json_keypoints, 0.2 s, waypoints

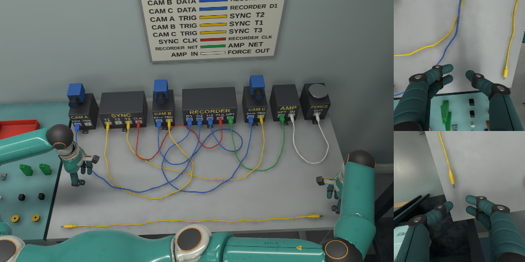R 278 -674 873, -1 0 -100, 98 -18 -1, 23, tips 0 -20 145, 12 20 146, -12 20 146. L 425 136 869, -1 0 -100, -98 18 1, 23, tips 0 20 146, 12 -20 146, -12 -20 147. Base. Camera -160 -249 1913, 58 -1 -81, -5 -100 -3
{"right": {"points": [278.8, -673.6, 993.2, 256.6, -670.0, 873.4, 299.0, -677.6, 873.0], "thumb": [0.0, -20.5, 145.2], "index": [11.5, 19.6, 146.3], "middle": [-11.5, 19.9, 146.1]}, "left": {"points": [425.6, 135.4, 988.9, 403.5, 139.6, 869.1, 445.7, 132.1, 868.8], "thumb": [0.0, 20.5, 145.5], "index": [11.5, -19.6, 146.5], "middle": [-11.5, -19.5, 146.5]}, "base": [0.0, 0.0, 0.000]}

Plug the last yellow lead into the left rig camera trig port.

{"right": {"points": [274.5, -674.1, 994.0, 252.8, -670.4, 874.1, 295.3, -678.0, 873.9], "thumb": [0.0, -20.4, 145.3], "index": [11.5, 19.5, 146.3], "middle": [-11.5, 20.5, 145.9]}, "left": {"points": [421.3, 134.9, 991.0, 399.9, 139.1, 871.0, 441.9, 131.6, 870.9], "thumb": [0.0, 20.6, 145.6], "index": [11.5, -18.8, 146.4], "middle": [-11.5, -19.5, 146.3]}, "base": [-37.3, -0.8, 0.054]}
